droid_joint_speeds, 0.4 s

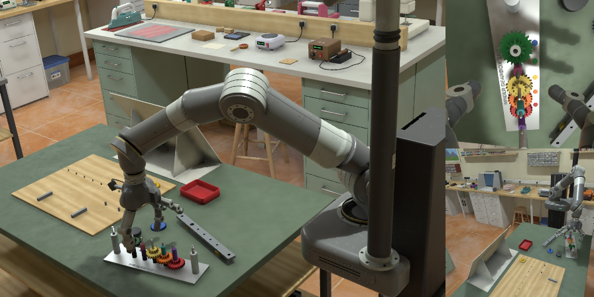R joints -57 44 -38 88 11 68 74, 587 306 105, 1 -2 -100, 14 -99 2, 92, tips 0 -65 176, 30 122 160, 0 50 178, -30 125 157. Torso joints 781. Base. Camera -591 1182 1042, 63 -65 -43, -74 -66 -8

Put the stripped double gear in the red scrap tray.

[-0.11, -0.02, -0.09, 0.11, 0.03, -0.03, 0.24, 0.61, 0.000, 0.027, 0.001, 0.000, 0.000, 0.000, 0.000, -0.039, -0.042, 0.000, 0.000, 0.000, 0.000, 0.000, 0.000, 0.000]
